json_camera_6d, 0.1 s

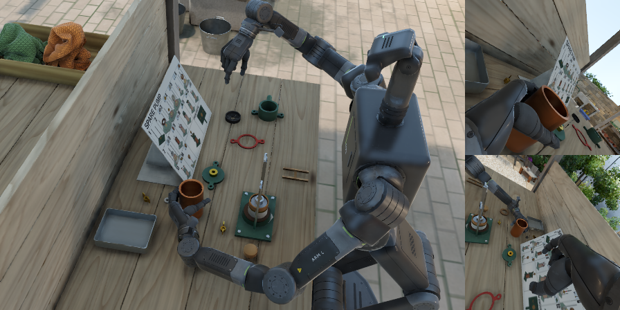R 9 -265 1528, -11 75 66, -64 45 -62, 44, tips 15 7 125, 15 87 125, 6 43 74, -10 40 66, -22 39 59. L -135 128 1496, 41 -56 72, 90 37 -22, 83, tips 15 12 123, 21 -86 126, 4 -87 125, -13 -86 121, -28 -94 108. Base. Camera 2000, 6 -70 -71
{"right": {"position": [0.009, -0.265, 1.528], "rotation": [0.760, 0.490, -0.427, -0.640, 0.450, -0.623], "gripper": 0.044, "thumb": [0.015, 0.007, 0.125], "index": [0.015, 0.087, 0.125], "middle": [0.006, 0.043, 0.074], "ring": [-0.010, 0.040, 0.066], "little": [-0.022, 0.039, 0.059]}, "left": {"position": [-0.135, 0.128, 1.496], "rotation": [0.143, -0.737, -0.661, 0.902, 0.371, -0.219], "gripper": 0.083, "thumb": [0.015, 0.012, 0.123], "index": [0.021, -0.086, 0.126], "middle": [0.004, -0.087, 0.125], "ring": [-0.013, -0.086, 0.121], "little": [-0.028, -0.094, 0.108]}, "base": [0.000, 0.000, 0.000]}

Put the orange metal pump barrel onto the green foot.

{"right": {"position": [0.009, -0.265, 1.527], "rotation": [0.760, 0.490, -0.426, -0.640, 0.451, -0.623], "gripper": 0.044, "thumb": [0.015, 0.006, 0.125], "index": [0.015, 0.088, 0.125], "middle": [0.006, 0.043, 0.074], "ring": [-0.010, 0.040, 0.066], "little": [-0.022, 0.039, 0.059]}, "left": {"position": [-0.135, 0.128, 1.496], "rotation": [0.143, -0.737, -0.661, 0.902, 0.371, -0.219], "gripper": 0.082, "thumb": [0.015, 0.011, 0.123], "index": [0.021, -0.088, 0.126], "middle": [0.004, -0.082, 0.125], "ring": [-0.013, -0.085, 0.121], "little": [-0.027, -0.087, 0.109]}, "base": [0.000, 0.000, 0.000]}
